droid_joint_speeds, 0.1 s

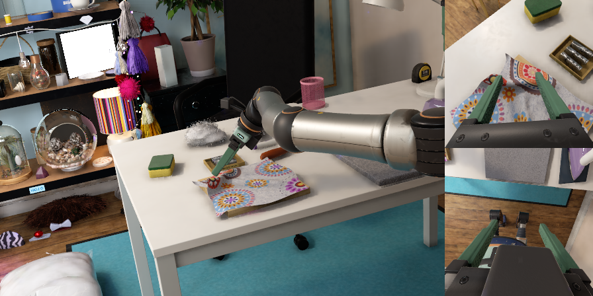R joints 130 20 -90 82 126 -108 67, 386 -76 1084, 0 0 -100, 0 -100 0, 80. L joints 84 31 -87 46 50 -71 -108, 684 427 809, 41 48 -78, 76 -65 0, 62. Torso joints 205. Camera -686 781 1396, 90 -24 -36, -30 -95 -13

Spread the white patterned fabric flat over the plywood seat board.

[-0.01, 0.00, 0.00, -0.01, 0.00, 0.00, -0.01, 0.00, 0.23, 0.46, 0.28, 0.76, 0.51, -0.77, -0.14, 0.16, 0.000]
